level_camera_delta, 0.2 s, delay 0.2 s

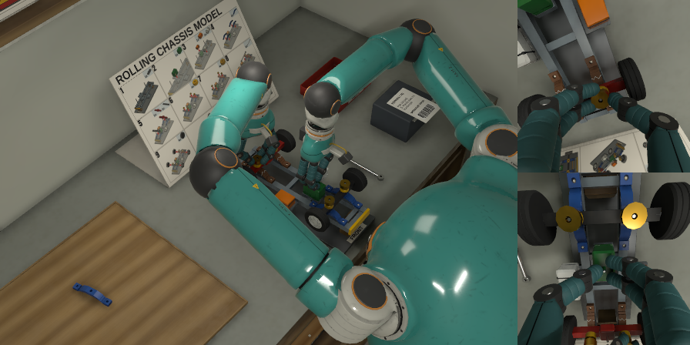R 112 1205 1071, -1 100 0, -62 -1 -79, 3, tips 0 -10 145, 12 10 146, -12 10 146. L -20 1201 1132, 1 100 0, -89 0 -46, 10, tips 0 13 144, 12 -13 146, -12 -16 147. Base. Camera 1315, -1 74 67, 100 1 0

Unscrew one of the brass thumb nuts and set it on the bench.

R501512501500500499521t500490504i500514505m500508503 L499500503500456501490t500467478i500527485m500531483 B500500500
